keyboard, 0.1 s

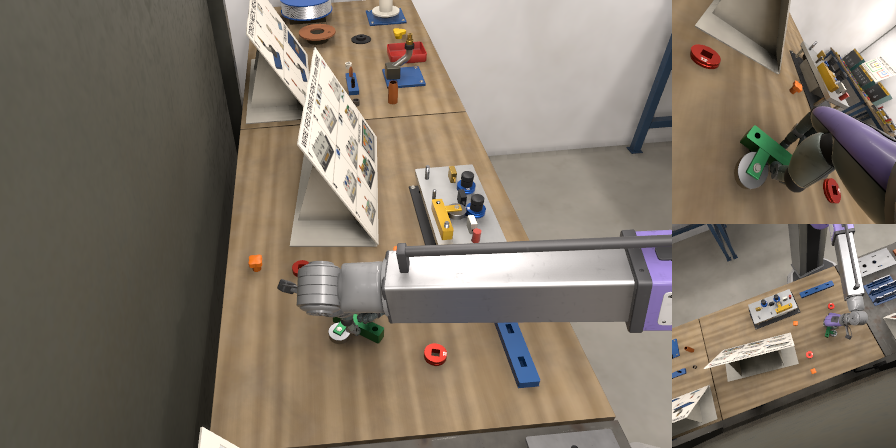R 9 810 635, 5 100 -4, 55 0 83, 6, tips 15 30 122, 15 67 122, 6 36 87, -8 31 78, -19 32 70. Base. Camera 834, -3 67 75, 100 5 0

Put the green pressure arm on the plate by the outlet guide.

> x6 thumb 2 13 -7 index 3 -14 -6 middle 0 -1 -1 ring 0 0 -1 little 1 -1 -2
